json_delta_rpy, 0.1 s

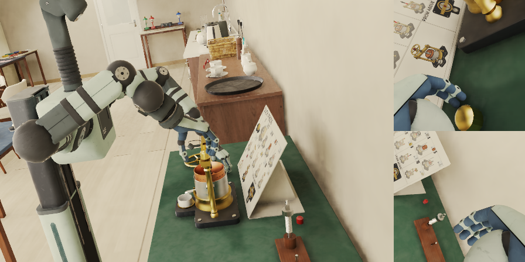R 451 -370 381, 0 0 -100, 91 42 0, 49, tips 12 8 104, 17 70 106, 4 70 105, -11 70 102. L 495 251 17, 0 0 -100, -70 72 0, 49, tips 12 -8 104, 20 -70 105, 5 -70 105, -9 -34 55. Base. Camera 517 -1233 759, -6 94 -34, 99 1 -15

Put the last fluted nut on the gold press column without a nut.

{"right": {"grip": 0.60}, "left": {"grip": 0.57, "thumb": {"thumb_x": 0.0, "thumb_y": -3.2, "thumb_z": 0.0}, "index": {"index_x": 0.0, "index_y": 2.2, "index_z": 0.0}, "middle": {"middle_x": 0.0, "middle_y": 1.6, "middle_z": 0.0}}}
